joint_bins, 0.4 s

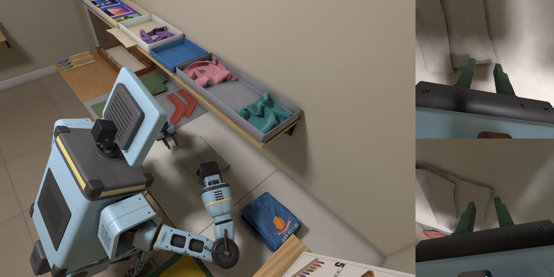R joints 104 55 -59 125 86 -86 -51, 471 -184 826, 16 33 -93, -87 -40 -30, 36. L joints 97 33 -51 123 74 -99 -40, 471 88 827, 17 -33 -93, -87 40 -30, 36. Torso joints 258. Base. Camera 66 -647 1831, 44 49 -75, 77 -64 3

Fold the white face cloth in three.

126 123 127 121 137 123 168 84 123 122 131 119 137 123 168 84 128 128 128 128
